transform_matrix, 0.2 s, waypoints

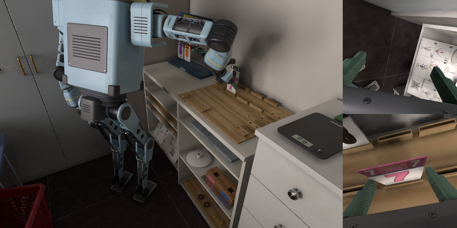R 328 -570 851, 55 -36 -76, -55 -83 0, 85. L 132 298 441, 55 -22 -80, 66 -48 58, 110. Base. Camera -882 -819 1435, 74 39 -55, 45 -89 -3
right matrix: 0.629 -0.555 0.545 0.328 -0.422 -0.832 -0.360 -0.570 0.654 -0.003 -0.757 0.851; gripper: 0.085
left matrix: 0.514 0.657 0.552 0.132 0.850 -0.477 -0.224 0.298 0.116 0.584 -0.804 0.441; gripper: 0.110
base: 0.000 0.000 0.000

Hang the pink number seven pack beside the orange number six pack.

right matrix: 0.629 -0.555 0.545 0.328 -0.422 -0.832 -0.360 -0.570 0.653 -0.003 -0.757 0.851; gripper: 0.045
